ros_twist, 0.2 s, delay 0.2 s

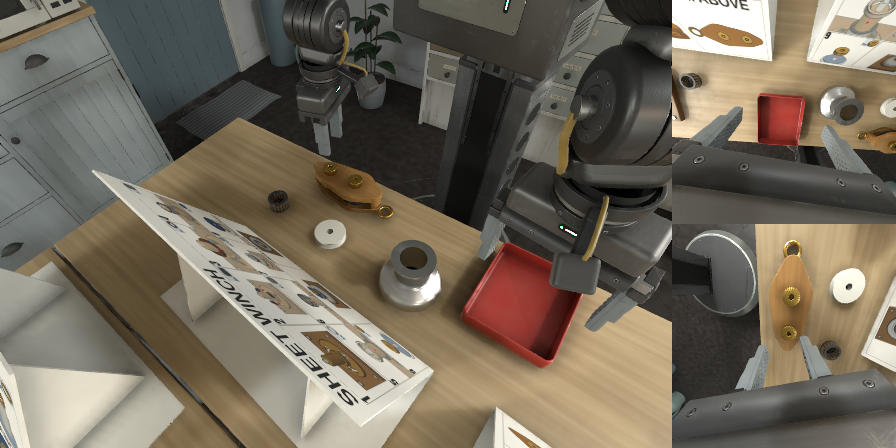R 451 -43 117, 0 0 -100, 92 40 0, 44. L 525 372 192, 0 0 -100, 0 -100 0, 110. Base. Camera 795 387 546, -39 -50 -78, -73 68 -8

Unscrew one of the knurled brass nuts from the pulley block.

right_twist: {linear: {x: 0.007, y: 0.003, z: -0.022}, angular: {x: 0.00, y: 0.00, z: -0.72}}
right_gripper: {position: 0.044}
left_twist: {linear: {x: 0.000, y: 0.000, z: 0.000}, angular: {x: 0.00, y: 0.00, z: 0.00}}
left_gripper: {position: 0.110}
cmd_vel: {linear: {x: 0.000, y: 0.000}, angular: {z: 0.00}}
